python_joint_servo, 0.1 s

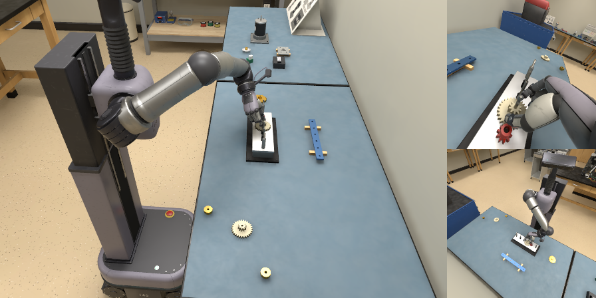R joints 125 -14 56 82 105 96 4, 483 72 64, 48 -6 -87, -9 -100 2, 18, tips 13 17 104, 13 60 106, 5 37 55, -8 35 50. Torso joints 676. Base. Camera 414 -879 770, -5 75 -66, 100 8 0
arm.servo_j([2.175, -0.249, 0.978, 1.428, 1.835, 1.683, 0.071])
arm.gripper.move(0.018)
arm.move_thumb(0.013, 0.017, 0.104)
arm.move_index(0.013, 0.060, 0.106)
arm.move_middle(0.005, 0.037, 0.055)
arm.move_ring(-0.008, 0.035, 0.050)
torso.move(0.676)
base.move(0.000, 0.000, 0.000)

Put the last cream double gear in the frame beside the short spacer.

arm.servo_j([2.184, -0.247, 0.986, 1.435, 1.840, 1.689, 0.073])
arm.move_thumb(0.012, 0.018, 0.104)
arm.move_index(0.013, 0.061, 0.106)
arm.move_middle(0.005, 0.036, 0.061)
arm.move_ring(-0.008, 0.034, 0.055)
